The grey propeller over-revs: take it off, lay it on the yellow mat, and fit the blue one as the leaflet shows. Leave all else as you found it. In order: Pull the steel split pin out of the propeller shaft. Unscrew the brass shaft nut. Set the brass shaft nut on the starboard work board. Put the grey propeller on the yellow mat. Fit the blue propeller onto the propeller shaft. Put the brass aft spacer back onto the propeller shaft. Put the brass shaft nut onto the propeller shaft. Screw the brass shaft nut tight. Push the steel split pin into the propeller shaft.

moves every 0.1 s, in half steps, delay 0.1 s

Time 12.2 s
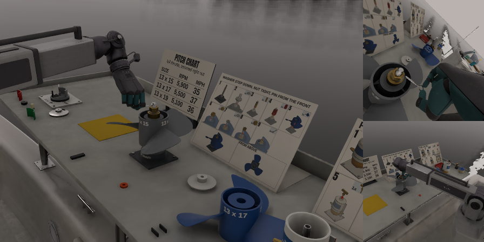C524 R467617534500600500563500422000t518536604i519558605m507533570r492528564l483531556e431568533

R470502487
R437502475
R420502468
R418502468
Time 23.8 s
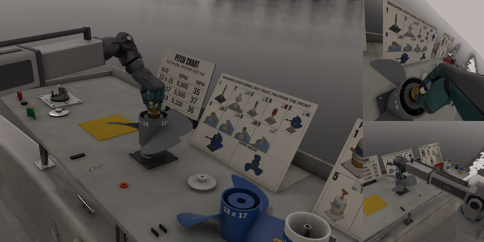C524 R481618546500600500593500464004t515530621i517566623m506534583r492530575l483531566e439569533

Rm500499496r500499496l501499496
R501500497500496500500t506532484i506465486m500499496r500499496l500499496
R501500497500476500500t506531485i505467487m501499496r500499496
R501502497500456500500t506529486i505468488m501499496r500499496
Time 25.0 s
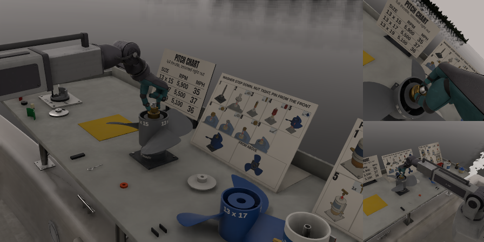C524 R481618546500600500571500570003t518531621i515566623m507532571r492528565l483531557e445569507

R504502501501390502500t500529486i506466487
R504502499501392502500
R504504501501390502500t503533484i505464485
R504502501501398502500t502526489i504472490
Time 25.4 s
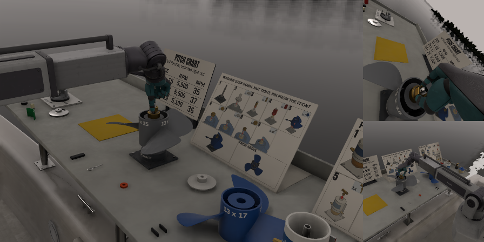C524 R481618546501600500499500600004t515530621i516565623m507533570r492529564l483531557e465569504

R504502501499436503500t500509497i501490498r500500499
R503504501499486503500t499500500i500501500r500500501
R502504499499542503500t499499500r499500500
R502504499499586503500i500501500r500500499
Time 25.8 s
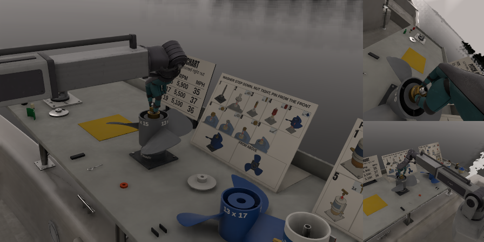C524 R481618546500600501454499589006t516528622i516566623m507533570r492529564l483531557e476569508

R500502500498606501500t500500499r500500499
R500500500498610501500t500498500i500502500
R500500500500612500500t501494500i500505500m500500504r500500503l500500503
R500502500499612498500t501494500i499506500m500500507r499501507l500500505
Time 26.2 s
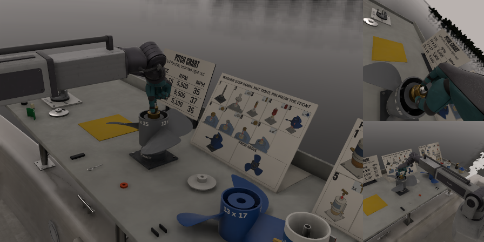C524 R481618546499600500523500597010t514526621i516569623m507533570r492529565l483531557e459569503

R499500503499610498500t500496500m499502511r499501505l500501510
R499500503499610498500t500500501i499501500m499502510l500500506
R500500500497610499500t500501500i500498500m499502507r500501503
R502498499497612499500i500498500m500502506r500501503l500501502
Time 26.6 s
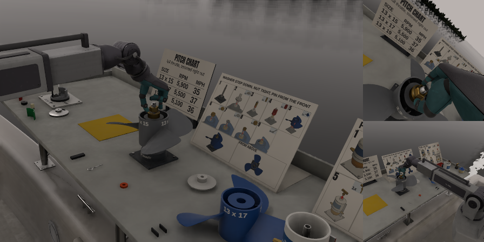C524 R481618546499600501586501550018t515521622i515575623m506534581r492530572l482531564e442569511

R503498501497612499500t500501500m500501503r500501503l500501502
R503498501497612499500m500501502r500501503l500501502
R503498501496612499500m500501501r500501503l500501502
R501498502496612499500r500500503l500501504
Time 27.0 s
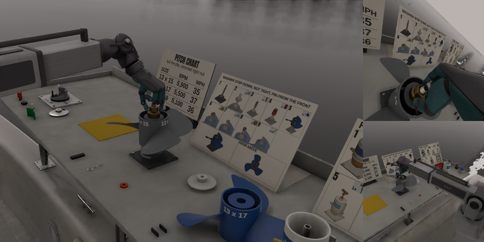C524 R481618546499600502596502472017t515522622i516573623m506535586r492531575l482532566e438569530

R501500502496612499500
R503500501496604501500
R503500501496566501500
R502498499
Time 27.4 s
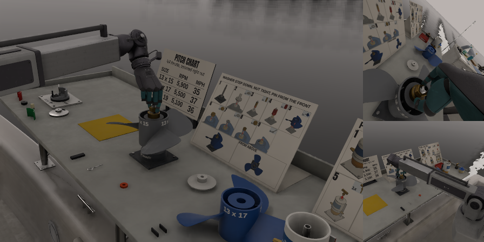C524 R481618546500600502546501411017t515523622i515573623m506536587r492531578l482533570e450568548

R499498498498506501500
hold
hold
Rt500502500i500498500
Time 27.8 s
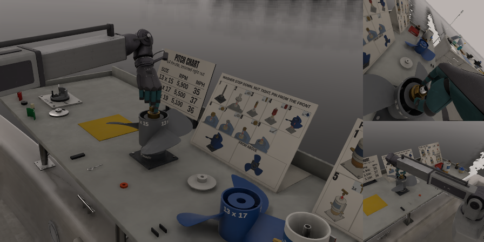C524 R481618546500600501536501407017t515523622i515573623m506536587r492531578l482533570e452568550

R503500501500490500500t500505500i500495500
R503500501500452500500
R500500500500414500500t500505500i500494500
R497500499500394500500t500504500i500498500
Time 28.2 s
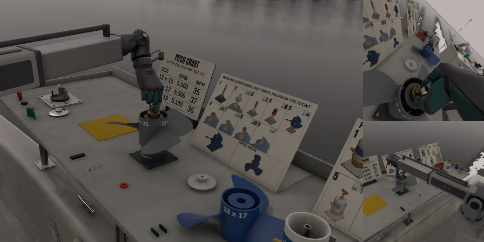C524 R482618546499600501557501418011t515527622i515570623m506536587r492531578l482533570e449569548

R500500500501390497500t499504499i500493499
R501500497501388497500t500514495i502483497m500499497r500499497l501499498
R501498497502390499500t502523491i504474493m500498496r500499496l501499496
R499498498502390499500t502526489i504473491m500498496r500499496l502499496
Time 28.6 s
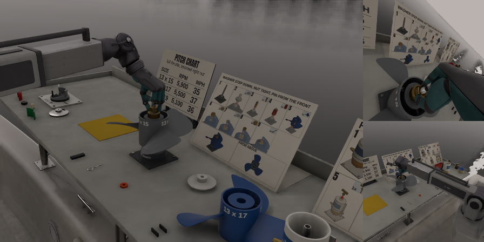C524 R481618546499600499599501485007t516529622i515566623m506536585r492531577l482532569e438569530

R499498498504390499500t502527489i505472491m500498496r500499496l502499496
R501498497504388499500m500498496r500499496l501500496
R502498499502390499500m500499496r500499496l501499496
R502500499502392499500m500499496r500499496l501499496
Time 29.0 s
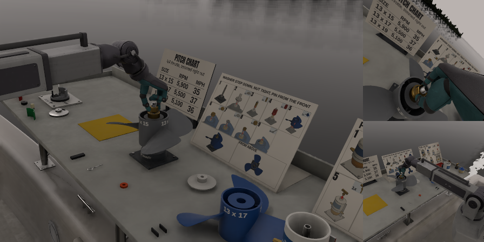C524 R481618546500600499579501562004t516530622i515566623m506533580r492529572l483531563e442569511

R502500499503390501500m500499496r500499496l501500496
R502498499503390501500m500499496r500499496l500500497
R503498501503390501500t501525489i505471490m500499496r500499496
R503498501503390503500m500499496r500500496l500500498
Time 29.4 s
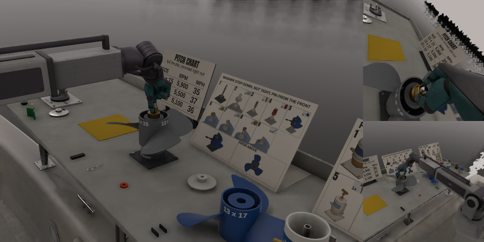C524 R481618546501600499509501600004t516530622i515566623m507532575r492528568l484531559e459569503

R503498501501398504500t501520493i504478494m500500498r500500498
R502498499501436502500t500507498i500493499m500500501r500500501l500500501
R500498500501484502500t501500500i498501500m500501502
R500500500499542503500
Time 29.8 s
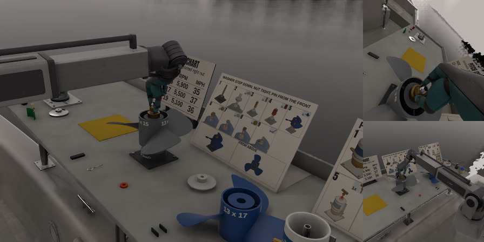C524 R481618546501600501453500588005t516529622i516566623m507532574r492528567l483530558e477569509

R501500502499586503500t500500499i499501500m500500501
R500500500500606500500t500500499i500501500
R500500500500610500500t501498499i500503500
R500500500499610498500t500495500i500505500m500501503r500501503l500500502
